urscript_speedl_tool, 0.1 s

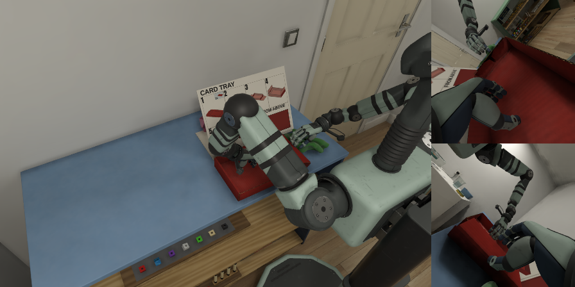R 342 840 828, -56 78 -29, -69 -63 -35, 36, tips 13 15 104, 17 64 105, 4 63 105, -11 64 102. L 127 884 741, 3 100 2, -82 4 -56, 48, tips 13 -9 104, 17 -69 105, 3 -72 105, -10 -71 102. Base. Camera 911, 0 71 71, 100 0 0

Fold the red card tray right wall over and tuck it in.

speedl(in_tool([-0.006, 0.002, 0.031, -0.05, -0.04, -0.04]), a=5) # right
rq_move(153) # right
set_thumb([0.001, 0.049, -0.002]) # right
set_index([0.000, -0.030, -0.001]) # right
set_middle([0.000, 0.000, 0.000]) # right
set_ring([0.000, 0.000, 0.000]) # right
speedl(in_tool([0.000, -0.010, 0.049, 0.00, 0.00, 0.00]), a=5) # left
rq_move(104) # left
set_thumb([0.000, 0.000, 0.000]) # left
set_index([0.000, 0.000, 0.000]) # left
set_middle([0.000, 0.000, 0.000]) # left
set_ring([0.000, 0.000, 0.000]) # left
set_base([0.000, 0.000, 0.00])
